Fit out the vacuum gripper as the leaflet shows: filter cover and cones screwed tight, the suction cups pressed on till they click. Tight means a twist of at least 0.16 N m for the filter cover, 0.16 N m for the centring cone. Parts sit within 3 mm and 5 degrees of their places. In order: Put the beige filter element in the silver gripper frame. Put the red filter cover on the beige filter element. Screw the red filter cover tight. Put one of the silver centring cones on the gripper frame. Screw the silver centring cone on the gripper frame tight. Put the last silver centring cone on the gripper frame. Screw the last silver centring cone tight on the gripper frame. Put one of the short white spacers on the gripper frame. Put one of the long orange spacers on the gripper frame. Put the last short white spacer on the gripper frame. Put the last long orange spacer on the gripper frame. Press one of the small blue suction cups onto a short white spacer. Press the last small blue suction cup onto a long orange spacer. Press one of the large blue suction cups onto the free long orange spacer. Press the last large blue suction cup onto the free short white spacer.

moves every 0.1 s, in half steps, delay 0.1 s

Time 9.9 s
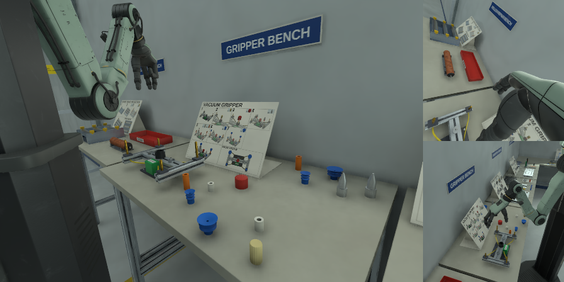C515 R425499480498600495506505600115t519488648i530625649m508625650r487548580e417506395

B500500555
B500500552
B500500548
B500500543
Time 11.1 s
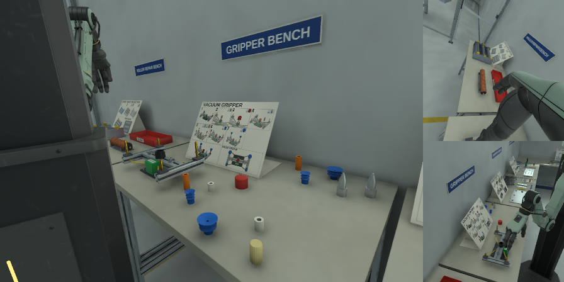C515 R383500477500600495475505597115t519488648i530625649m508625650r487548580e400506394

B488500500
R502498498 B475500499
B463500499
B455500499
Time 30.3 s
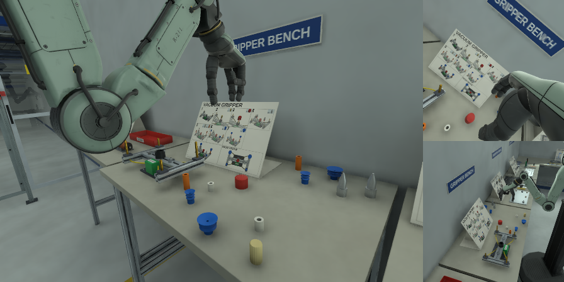C515 R513516401495600497565505576080t520508649i530606650m508609650r487548580e446511331

R526562428500522500500t500511500i500489500m500489500
R526560426498520500500t500510500i500489500m500489500
R526560424498520498500t500509500i500489500m500489500
R522560426500520498500t500507500i500495500m500489500
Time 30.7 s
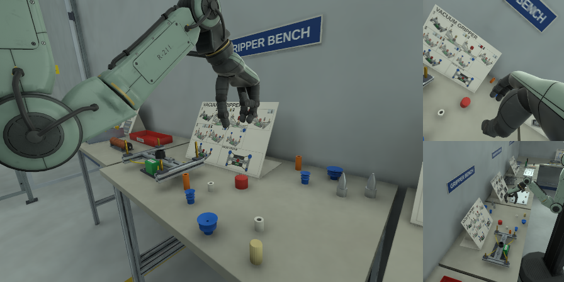C515 R518530384494600498576505564054t520521649i530592650m508595650r486548580e434511320

R518560426500520498500t500501500i500495500m500495500
R516560424498522498500t500502500i500497500m500496500
R514562425498522498500t500502500
R510564423498520498500t501512498i500494499m500494498r500501497
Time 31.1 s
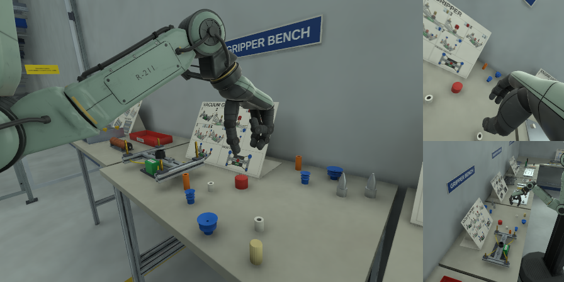C515 R522543367494600499586505551044t520524649i530587650m508588650r487548580e421510316

R508564421498520498500t500501500i500499500m500499500r500500501
R501564420498522498500r500500501
R495564418498522498500
R492562420498520498500
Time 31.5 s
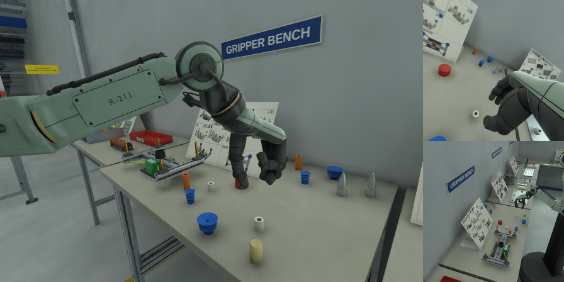C515 R522558348494600500593505537041t520526649i530586650m508586650r487548580e410507318

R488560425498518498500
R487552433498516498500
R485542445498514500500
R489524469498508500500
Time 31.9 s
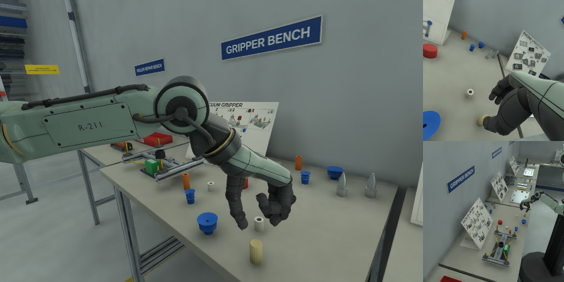C515 R519569333494600501597505525042t519526649i530586650m508586650r486549580e403505325

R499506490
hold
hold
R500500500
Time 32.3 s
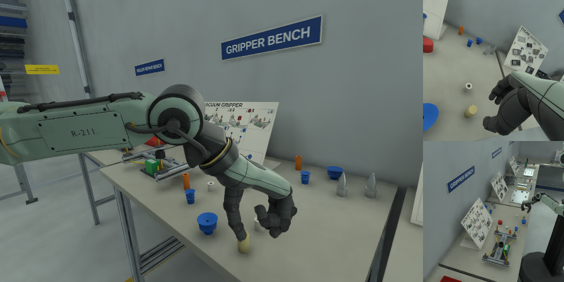C515 R518570332495600500597505524042t519526649i530586650m508586650r486549580e402505325

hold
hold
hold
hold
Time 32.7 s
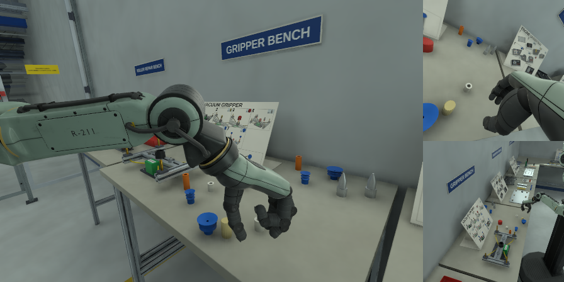C515 R518570332495600500597505524042t519526649i530586650m508586650r486549580e402505325

R497500508500492500500
R489500515500482500500
R484500521500474500500
R480500528500468500500
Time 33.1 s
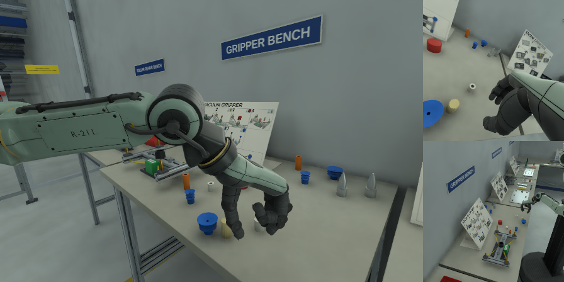C515 R516570335495600499593505536042t519526649i530586650m508586650r486549580e402504325

R480498530500466500500
R478498528500466500500
R480500528500466500500
R480502528502466502500
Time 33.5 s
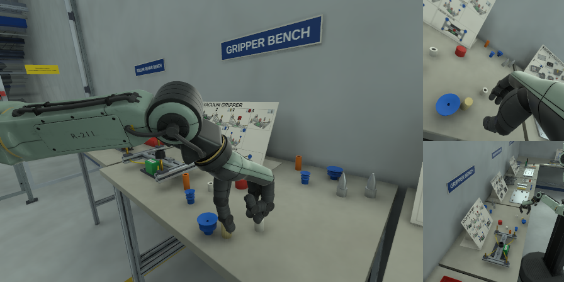C515 R512570343496600497579505562042t519526649i530586650m508586650r486549580e402504325

R480500528502466502500
R482500528502466502500
R482500528500466502500
R482502528500466500500
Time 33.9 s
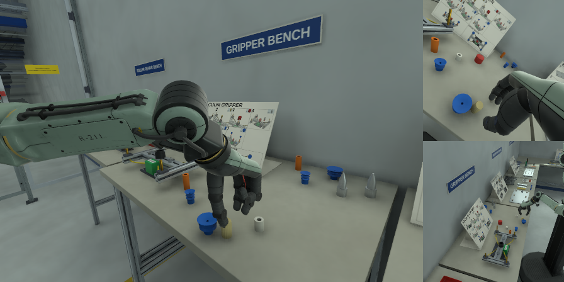C515 R508570349496600496562505578042t519526649i530586650m508586650r486549580e404505324

R484512523502472500500
R487524517502480502500
R493534511500488502500
R498538504
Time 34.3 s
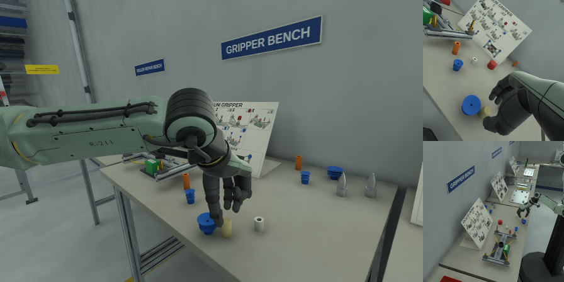C515 R505575354496600496548505587042t519526649i530586650m508586650r486549580e407506323

R500526500
hold
hold
hold
Rt500502500i500498500m500498500
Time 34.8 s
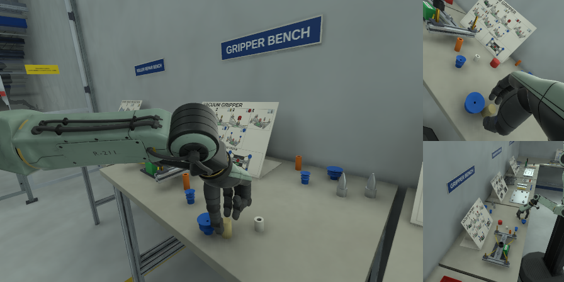C515 R505578354496600496548505587042t519526649i530586650m508586650r486549580e407506323

Rt500506500i500494500m500495500
Rt500509500i500491500m500492500
Rt500510500i500490500m500490500
Rt500510500i500494500m500490500
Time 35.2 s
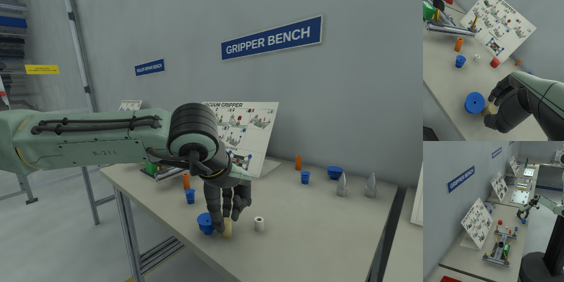C515 R505578354496600496548505587025t520534649i530577650m508578650r486549580e407506323

Rt500504500i500494500m500495500
Rt500500499i500499500m500500499
Rt500504498i500497499m500498498r500500499
Rt501510497i500496498m500496498r500500496
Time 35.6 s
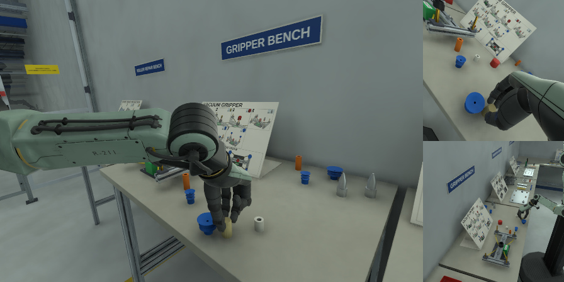C515 R505578354496600496548505587019t520536648i530574650m508575649r486549580e407506323

Rt501509498
R500496500r500500496
R500482500i499496499r500500497
R500464500r500500497
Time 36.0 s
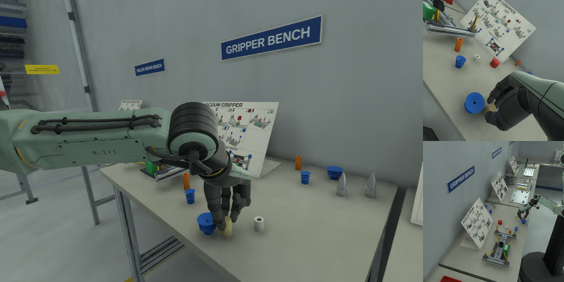C515 R505576354496600496548505587017t520538648i531574650m508574649r487549575e407506323

R500452500r500501497
R500450500
R500468498t501508498i499495499r500501497
Rt501510497m500495498r500501497
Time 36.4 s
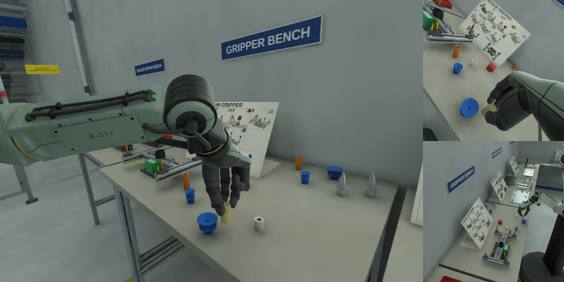C515 R505567354496600496548505587017t520538648i531574650m508574649r486550571e406506323

Rt501508498m500496499r500501497
Rt501507498m500497499r500501498
R500496502r500501498
R501476512
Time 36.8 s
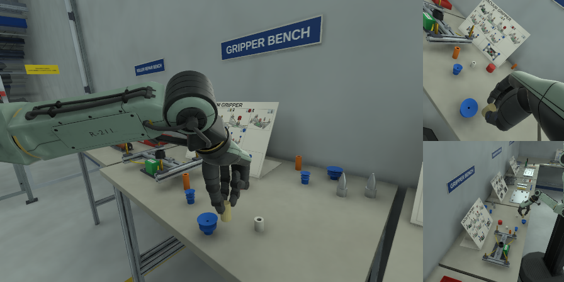C515 R505566354496600496548505587017t520538648i531574650m508574650r486551568e406506323

R504458526500498500500i499496499
R506460550500494500500
R508468570502492500500
R511476581502492500500
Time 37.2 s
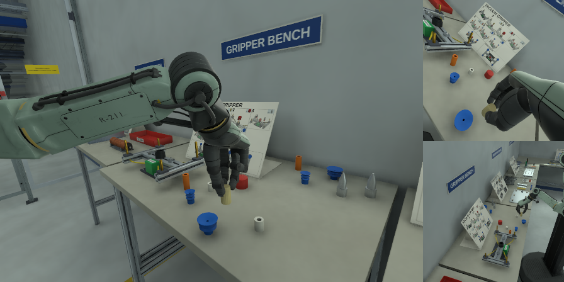C515 R506558364497600496545505589017t520538648i530574650m508574650r486551567e411507318

R511484589502492500500t501509498i499495498m500496498
R504488594502492500500t501511497i499494498m500495498
R488488597502490502500
R472488597502488502500
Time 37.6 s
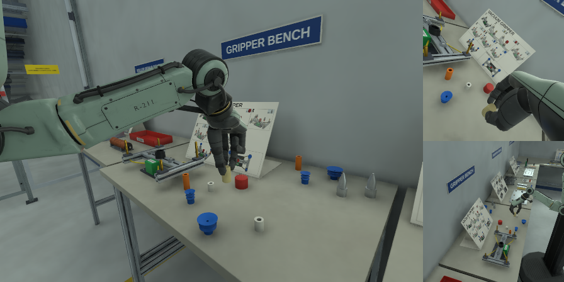C515 R507555385497600495539506592017t520538648i530573650m508574649r486551567e422510315

R459492592502488500500
R449492586502488500500
R439492583502488500500
R436490579504488500500
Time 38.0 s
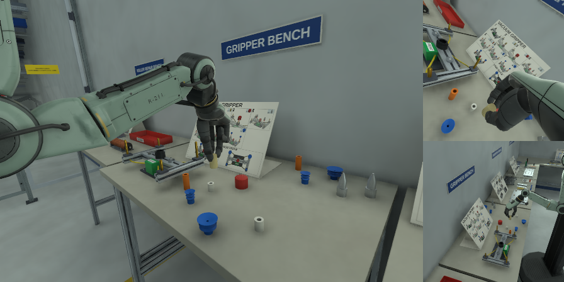C515 R496553405498600494530506595017t520538648i530573650m508574649r486551567e430511314

R434490576502488502500
R432490574502486502500
R430488576502486502500
R426488574502488502500
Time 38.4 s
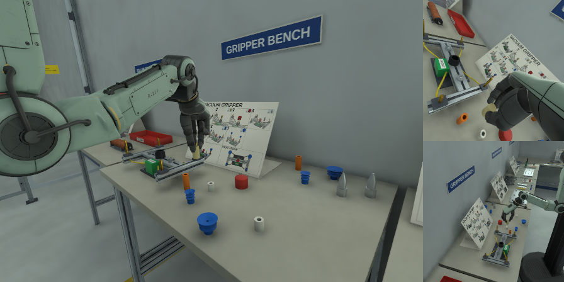C515 R481550422498600495521506598017t520538648i530573650m508574649r486551567e436511318

R424490572502488502500
R423494568502488502500
R423494568502488502500
R425492570500488502500
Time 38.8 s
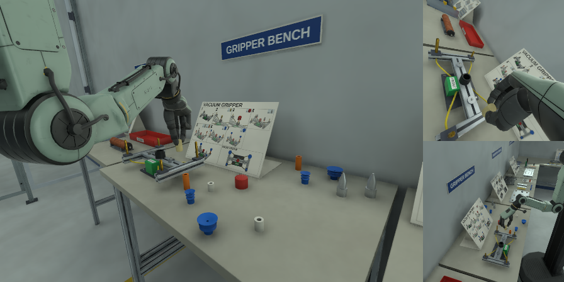C515 R464548438498600495512505599017t520538648i530573650m508574649r486551567e440511327

R426492572500488502500
R428496572502488502500
R431502570502488500500
R440512557502490500500
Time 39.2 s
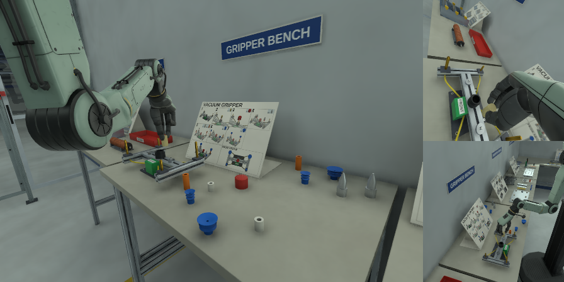C515 R448548454499600495503505600017t520538648i530573650m508574649r486551567e441510340

R459522537502494502500
R480524520500496502500
R493514507
Rt501508498m500496499
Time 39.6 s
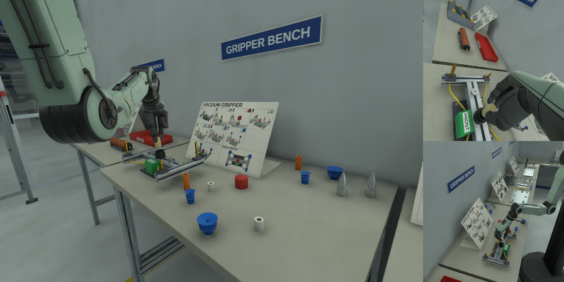C515 R441552460499600494500506600017t520538648i530573650m508574649r486551567e440509345

Rt501507498i500496498m500497499
Ri500496499
hold
hold
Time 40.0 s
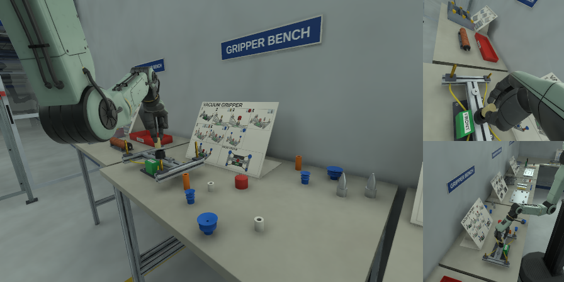C515 R441552460499600495500505600017t520538648i531574650m508574650r486551567e440509344

R502500500
hold
hold
hold
R504504502
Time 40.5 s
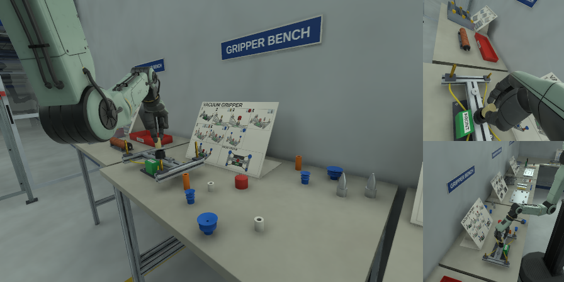C515 R442552460499600495500505600017t520538648i531573650m508574650r486551567e440509344

R506510502
R504514502
R502518500
R500522500
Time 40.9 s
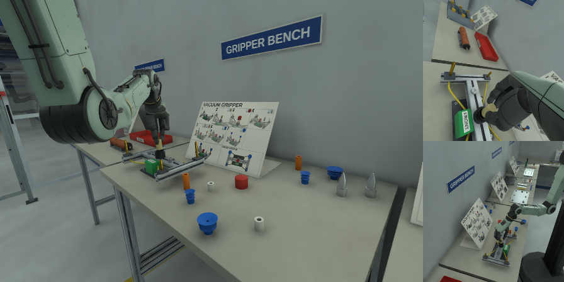C515 R443555460499600495500505600017t520538648i531573650m508574650r486551567e440509344

R500524500502500500500
R500530498
R502532496
R502520498
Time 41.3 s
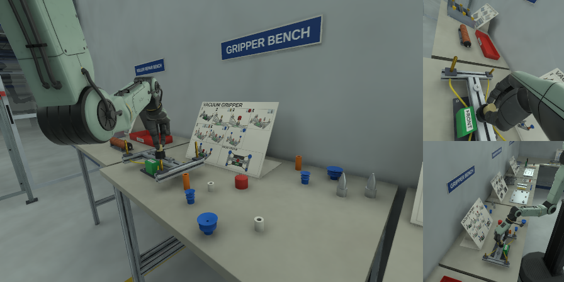C515 R443561460499600495500505600017t520538648i531573650m508574650r486551567e440510343

hold
R500502498
Rt501509498i499495498m500496498
R500502500t501507499i499496499m500497499
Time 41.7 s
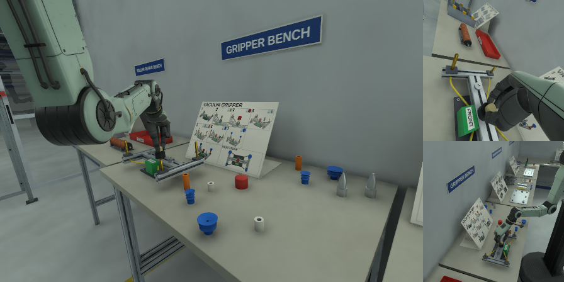C515 R443562460499600496500504600017t520538648i531573650m508574649r486551567e440510342

Rt500502500i500499500m500499500
Rt500499500i500501500m500501500
R502502500500502500500
Rt500499500i500501500m500501500
R500500502t500499500i500501500m500501500
R502496500t500497499i500503500m500504500
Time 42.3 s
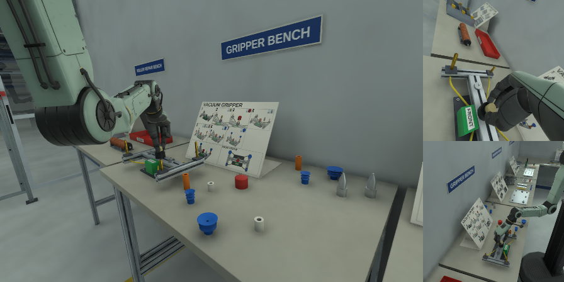C515 R443562460499600496501504600020t520536648i531575650m508575649r486551567e440510342

R507478493500498500500t500492500i500509500m500509501r500499504
R519460482500494500500t500489500i500511500m500511500r500499506
R543464460498488500500t500488501i500512500m500511500r500499506
R567476438498484500500t500488500i499511500m500510500r500499507
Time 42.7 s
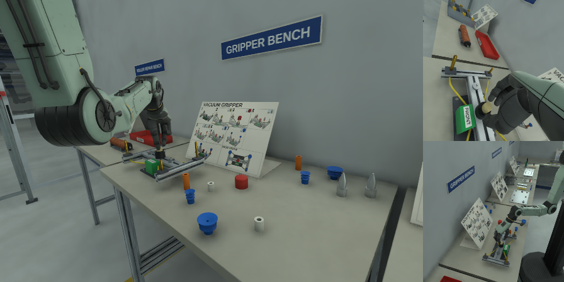C515 R446556457499600496497504600039t520527648i531585650m508585650r486550572e441510339

R574486426500482500500t500489500i499510500m500510500r500499506
R574490424500482500500i500507500m500508500r500499505
R576494428498480500500i500504500
R583498433498480500500
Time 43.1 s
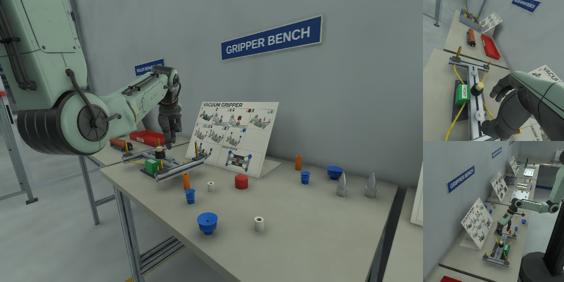C515 R462553441499600496483504599063t520515648i531596650m508597650r487549579e442511330

R587500441498482498500
R592502444498480498500
R596500450498480500500
R599500454496482500500
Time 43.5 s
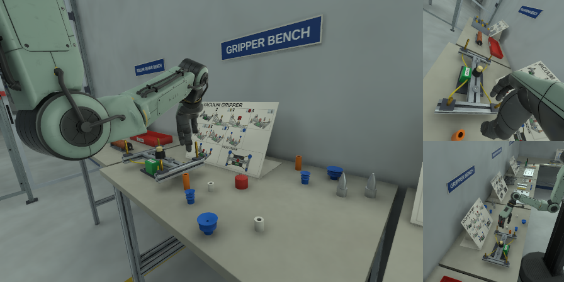C515 R481553428500600496468503595064t520515648i531597650m508598650r487549579e445511331

R601500462496482498500
R602502468498480498500
R600510474498480498500
R596524476498482500500
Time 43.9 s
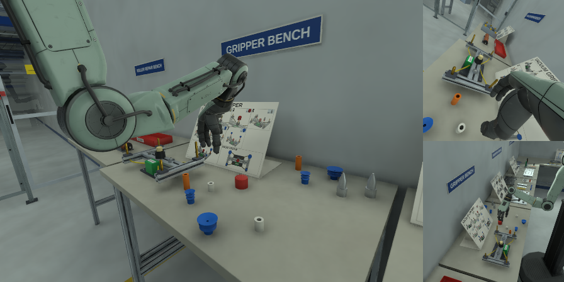C515 R502553420501600496455504589064t520515648i531597650m508598650r487549579e457509338

R587546479498486500500
R571564482498488498500
R545572490
R522566496500498498500
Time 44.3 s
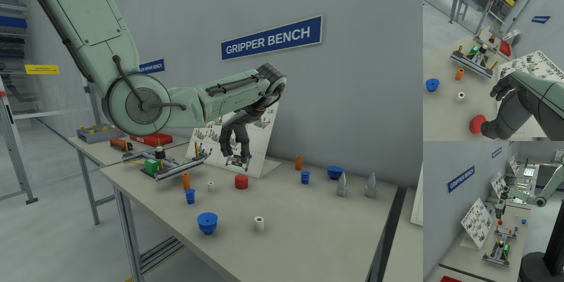C515 R520564416500600495445504584064t520515648i531597650m508598650r487549579e469505343

R506538498
R500510498
R498500500500500498500
hold
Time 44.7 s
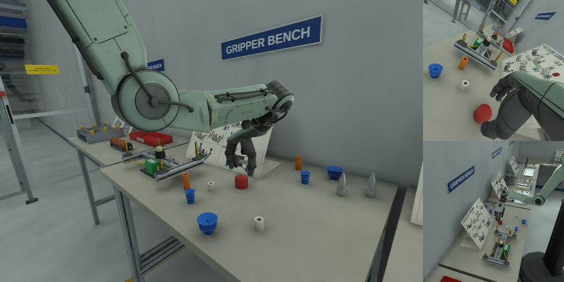C515 R521572415501600495445504583064t520515648i531597650m508598650r487549579e469505343

R500504500
R498520498
R496536498
R496542498
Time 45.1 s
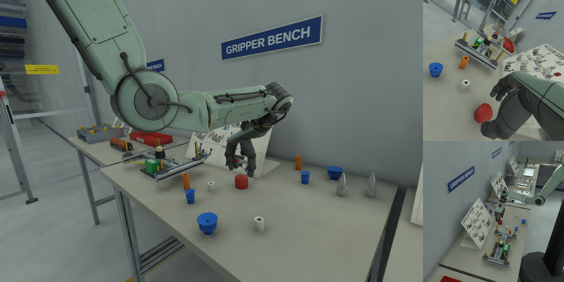C515 R521575415501600495445505583064t520515648i531597650m508598650r487549579e469505343

R500538500
R502520500
R500506500
hold
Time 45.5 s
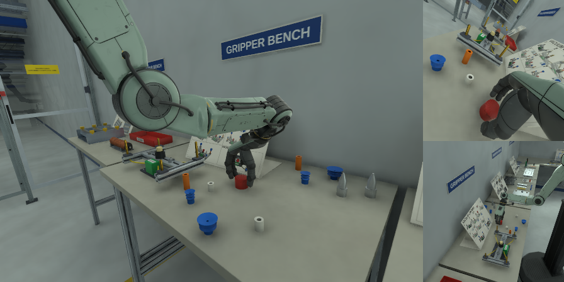C515 R521581415501600495445505583064t520515648i531597650m508598650r487549579e470505344

hold
R500498500
hold
Rt500505500i500497500m500497500
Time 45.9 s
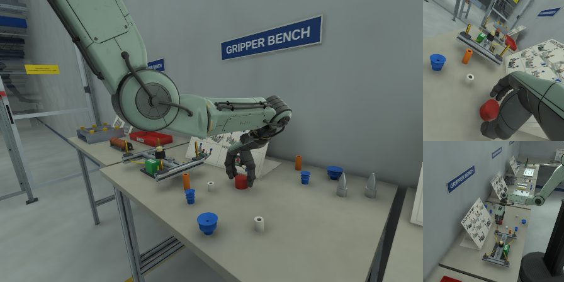C515 R521581415501600495445505583064t520515648i531597650m508598650r487549579e470505344

Rt500509500i500493500m500493500
Rt500511500i500490500m500490500
Rt499511500i500489500m500489500
Rt499500500i500499500m500497500
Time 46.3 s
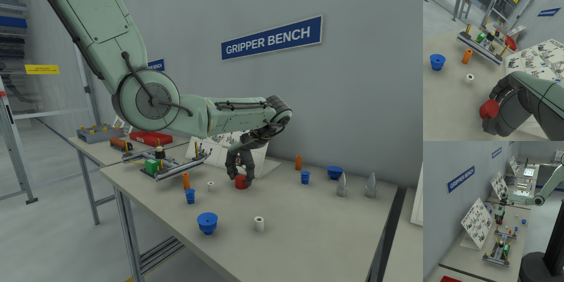C515 R521581415501600495445505583043t520525648i531587650m508588650r487549579e470505344

Rt500505499i500497499m500498499r500500499
Rt501514497i499493498m499494498r500500496
Rt502524494i499487497m499489496
Rt502522495i499488498m499489497r500500496
